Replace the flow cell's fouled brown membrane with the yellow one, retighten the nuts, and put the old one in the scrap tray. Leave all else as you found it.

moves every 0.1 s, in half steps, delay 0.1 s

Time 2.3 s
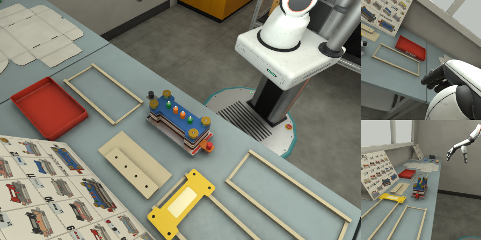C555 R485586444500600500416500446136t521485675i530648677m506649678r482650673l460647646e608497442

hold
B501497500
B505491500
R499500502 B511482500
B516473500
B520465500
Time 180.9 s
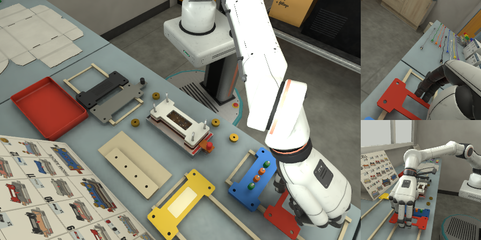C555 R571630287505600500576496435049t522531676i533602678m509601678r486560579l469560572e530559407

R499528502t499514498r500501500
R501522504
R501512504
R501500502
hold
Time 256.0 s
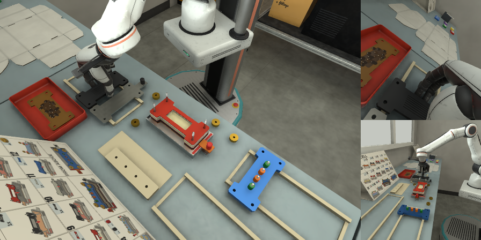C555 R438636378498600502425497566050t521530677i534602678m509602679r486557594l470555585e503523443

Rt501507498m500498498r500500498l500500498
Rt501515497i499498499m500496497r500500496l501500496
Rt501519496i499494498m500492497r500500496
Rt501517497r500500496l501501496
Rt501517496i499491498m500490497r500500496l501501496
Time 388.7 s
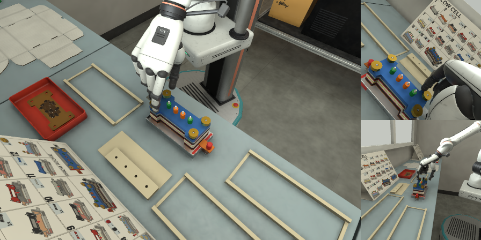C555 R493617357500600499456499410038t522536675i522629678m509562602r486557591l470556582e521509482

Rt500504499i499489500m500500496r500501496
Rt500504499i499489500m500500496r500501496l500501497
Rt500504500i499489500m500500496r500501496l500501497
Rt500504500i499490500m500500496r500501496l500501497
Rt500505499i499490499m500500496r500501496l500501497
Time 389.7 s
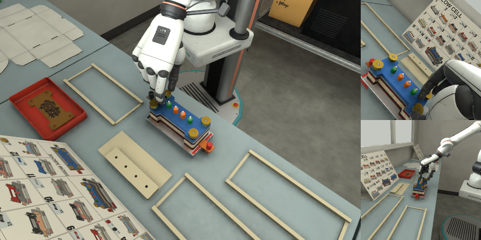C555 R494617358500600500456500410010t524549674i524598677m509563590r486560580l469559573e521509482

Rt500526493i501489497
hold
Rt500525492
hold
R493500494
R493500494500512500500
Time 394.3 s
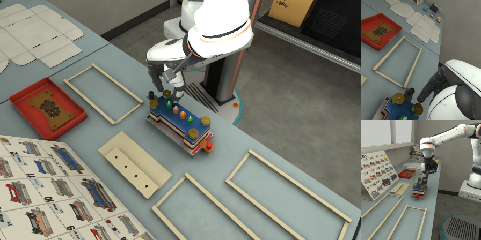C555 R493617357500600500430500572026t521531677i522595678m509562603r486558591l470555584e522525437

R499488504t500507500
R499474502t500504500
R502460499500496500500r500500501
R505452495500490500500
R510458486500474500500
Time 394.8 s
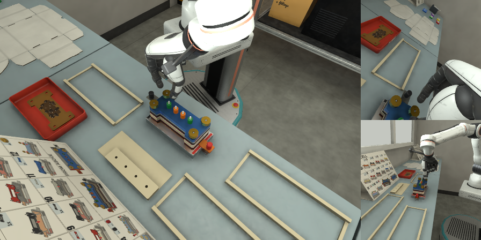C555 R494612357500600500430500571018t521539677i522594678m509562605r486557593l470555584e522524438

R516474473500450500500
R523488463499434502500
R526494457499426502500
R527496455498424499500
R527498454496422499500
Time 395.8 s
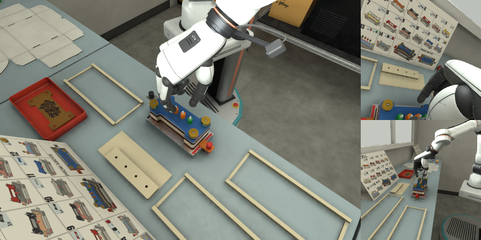C555 R505606336499600502409500458018t521539677i522594678m509562605r486557594l470555584e525516453

R526500457495426496500
R518508464495436496500
R512522472494452498500
R508532486495472496500
R503534497
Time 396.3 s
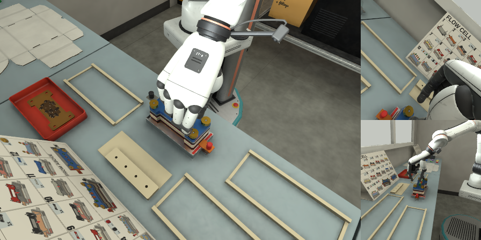C555 R512608325499600501452500412018t521539677i522594678m509562605r486557594l470555584e523515455

R498530501
R499530502498500499500
R499522502
hold
hold
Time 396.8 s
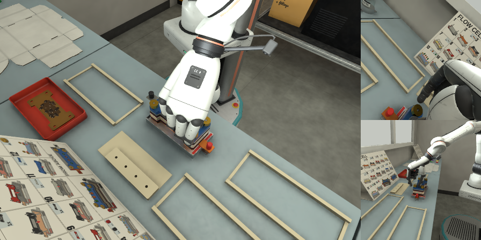C555 R512617324500600500456500410018t521539677i522594678m509562605r486557594l470555584e522516452

hold
Rt500503500i500496500
Rt500509500i500491500
Rt500503499i500497499
R498498501t501512497i502488497m500500498r500500498l500500498
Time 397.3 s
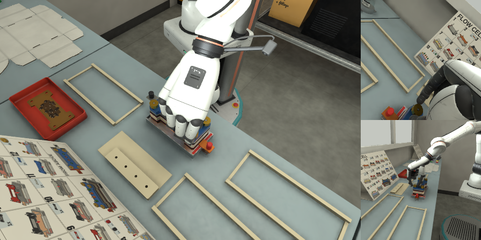C555 R512617324500600500456500410010t521543677i522589679m509562605r486557594l470555584e522516453

Rt502521493i503480493m500499495r500500496l500500496
R499498502t502528491i504474491r500500496l501500496
Rm500500495r500500496l501501496
Rm500500495r500500496l501501496
R499498504500502500500r500500496
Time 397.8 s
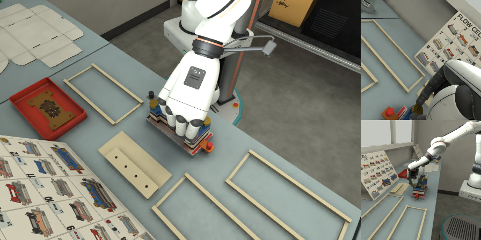C555 R512617324500600500456500410007t522546676i522586677m509562599r486557589l470556579e522516453

R499498504500516500500m500500496r500501496l500501497
R499498504500532500500t502522493i504479493m500500496r500501496l500501497
R499498504500556500500t502525492i504477492m500500496r499501496l500501497
R499498502500574500500t504526491i504475491m500500496r499501496l500501497
R499498502501582502500m500501497l500501498
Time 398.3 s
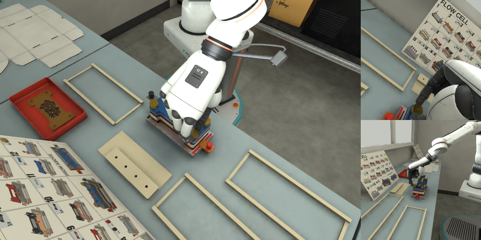C555 R512617324501600499430500429006t520546676i523587678m510562593r486558582l470558574e524517450

R499498502501586502500r500502498l500501499
R499498502502586501500i503476491m500502498r500502499l500501499
R499498502504584501500
R499498502504580501500
R499498502504574501500
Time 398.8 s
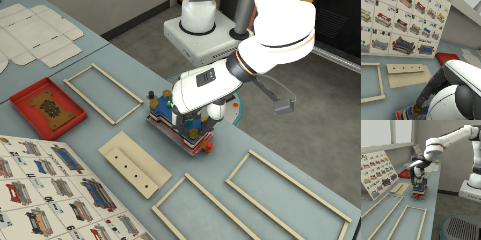C555 R512617324500600499400500501008t521546676i522586677m510564589r486560580l469559572e530529432

R499498502502572499500
R499498502502564499500
R499498502502548499500
R501498502502530499500
R501498502502514499500
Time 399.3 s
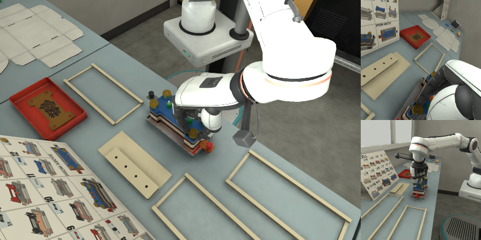C555 R512617323499600500417499556008t520546676i522586677m510564589r486560580l469559572e531548413

Rt506526491r499501499
hold
hold
Rt503515496i502486496
Rt500501500i500499500
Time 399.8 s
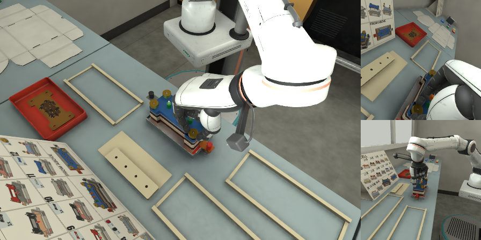C555 R512617323499600501419499559008t521546676i522587678m510564589r485561579l469559572e531552411

Rt499499500i500501500r501500500
Rt500499500i500501500
R499498504t500498499i500501499
Rt500498500i500502500
Rt500496500i500503500r499500500
Rm500500501r499500501l500500501
Rt501497500m500500503r500496504l500499502
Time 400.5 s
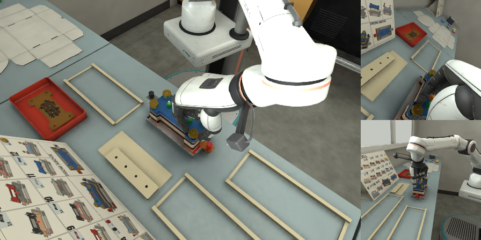C555 R512617323500600501419499559014t520542676i522591678m510564589r486561579l469559572e530552411

Ri499501500m499498510r500497509l501497507
Ri499501500m499499506r500498507l502496507
Rm499499510r500500504l501498507
R501490502m500500508r500500503l501499505
R501476502r500500503l500501504
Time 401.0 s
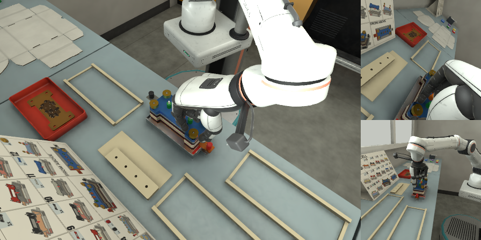C555 R512617323500600501419499559017t521540676i521594678m509562597r486557588l470555580e530552411

R499462504498498499500r500500503l501500503
R496452507500490500500m500500502r500500503
R491454510500480500500r500500503
R488472513500466500500
R488486515500456500500
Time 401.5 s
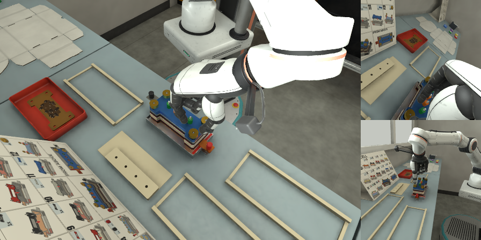C555 R511607324500600500415500552017t521540676i521594678m509562605r486557593l470555584e530547414

R487490517499450502500
R485494519498442501500
R482496520498434499500
R480496521498430499500
R477496523498426499500
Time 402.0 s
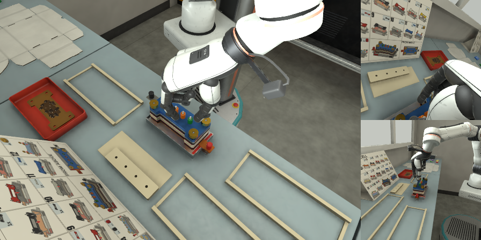C555 R506605328500600501400500503017t521540676i521594678m509562605r486557594l470555584e528527434

R477496525496424499500
R477498525496424499500
R477498523498424499500
R477496523498426499500
R480496519496438499500
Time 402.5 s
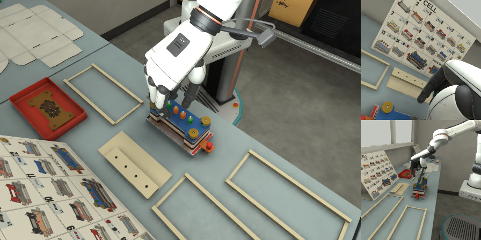C555 R500606334500600502424501435017t521540676i521594678m509562605r486557594l470555584e522514458

R483498518496450499500
R483498516496454499500
R484498514499456498500
R486498513499460498500
R487498511499462498500
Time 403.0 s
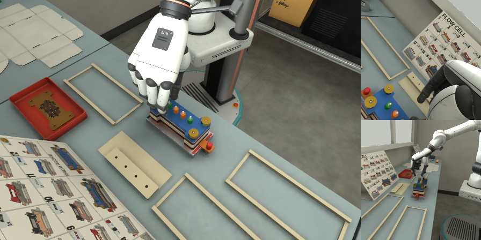C555 R496605338499600501465500406017t521540676i521594678m509562605r486557594l470555584e519511468

R486498513498460499500
R486498513498460499500
R486498513499460498500
R484498512501460496500
R484500512501458498500
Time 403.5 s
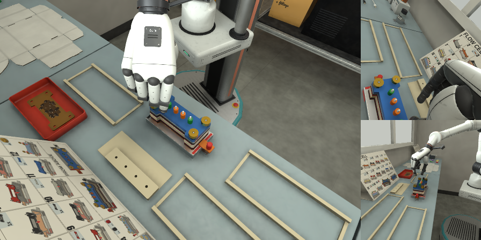C555 R492605341499600500503500400017t521540676i521594678m509562605r486557594l470555584e517511468

R484500512499452498500
R486498515499448498500
R481500518501442498500
R478502519503432497500
R481512518503436497500
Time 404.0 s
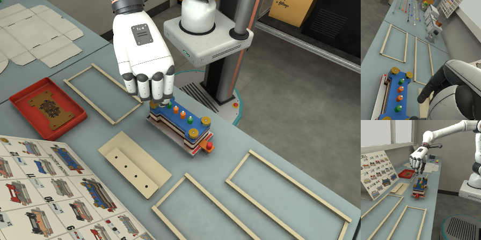C555 R488605345499600499549499413017t521540676i521594678m509562605r486557594l470555584e511514462

R484526514503452497500
R491534510502472499500
R496534505
R499532504
R499528502
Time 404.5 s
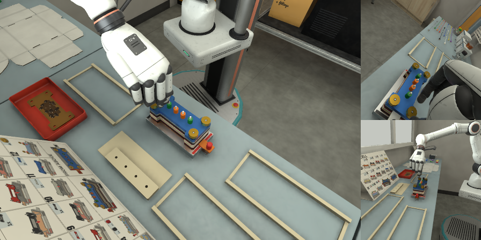C555 R484612347500600499578500437017t521540676i521594678m509562605r486557594l470555584e503519452

R499520502
R501508504
R501500504
hold
hold
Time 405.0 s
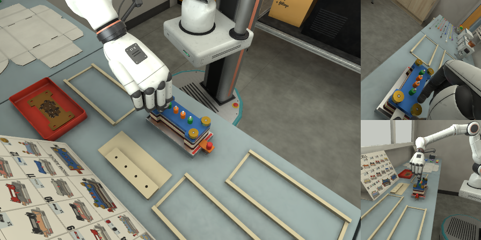C555 R484617347500600500577500437017t521540676i521594678m509562605r486557594l470555584e502520450

Rt500504501
Rt500510501
R501498504t500507500i500499500
Rt501503498i501493498m500500499r500500499l500500499
Ri501492498m500500497r500500497l500500498
Rt501506498i501489498m500500496r500500496l500500497
